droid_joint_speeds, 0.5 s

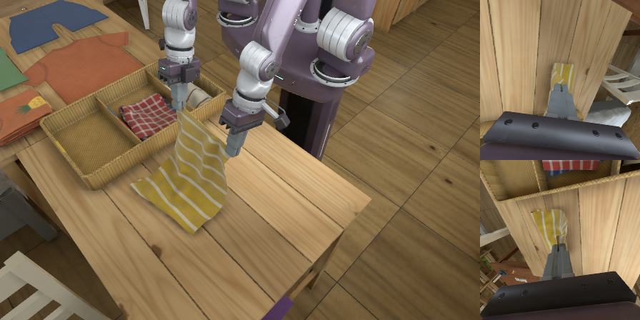R joints -22 8 27 115 2 12 -71, 411 -43 237, 29 13 -95, -96 -1 -29, 2. L joints -4 -3 38 115 -2 9 -85, 411 168 235, 34 -2 -94, 94 0 34, 2. Torso joints 774. Base. Camera 734 536 831, -42 -44 -79, -72 69 -1

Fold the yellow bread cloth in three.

[0.02, -0.21, -0.10, 0.06, 0.01, 0.08, -0.05, 1.00, 0.01, -0.20, -0.12, 0.07, 0.02, 0.08, -0.03, 0.99, 0.000, 0.000, 0.000, 0.000]
